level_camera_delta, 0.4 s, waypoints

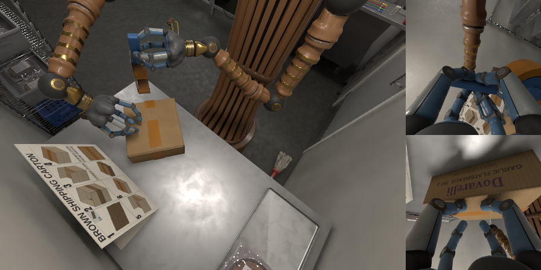R -234 693 377, 66 75 -4, 57 -46 68, 50, tips 0 -34 178, 36 1 179, 0 36 179, -36 0 179. L -199 475 567, -97 -5 -25, -25 36 90, 18, tips 0 18 173, 16 9 172, -5 -19 174, -20 -10 174. Base. Camera 1700, 8 89 44, 100 -9 0

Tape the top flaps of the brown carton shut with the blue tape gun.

R499510502501500500513t500487505i517493505m500500500r500500500 L508506456511499498485t501481487i478472482m509533475r529529479 B500500500
